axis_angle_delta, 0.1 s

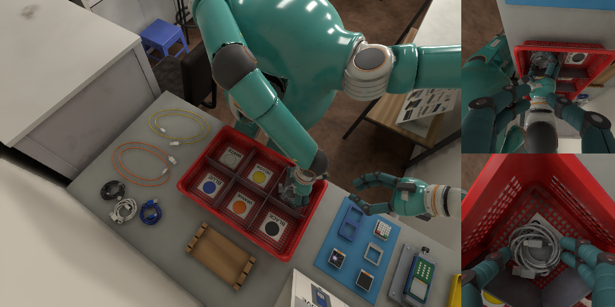R 245 240 847, 0 1 -100, 70 71 1, 65, tips 0 -44 146, 12 37 147, -12 39 147. L 231 368 1040, 1 -64 -77, 100 0 1, 19, tips 0 19 145, 12 -18 146, -12 -18 146. Base. Camera 558 209 1620, -37 -26 -89, -56 83 -1

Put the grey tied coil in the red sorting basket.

right position: 0.0 0.0 -0.9; rotation: 0.52 -0.85 0.10 0.1; gripper: 5.1; thumb: 0.0 0.9 -0.1; index: 0.0 -0.7 -0.1; middle: 0.0 -0.8 -0.1
left gripper: 1.9; thumb: 0.0 0.0 0.0; index: 0.0 0.0 0.0; middle: 0.0 0.0 0.0
base: 0.0 0.0 0.0
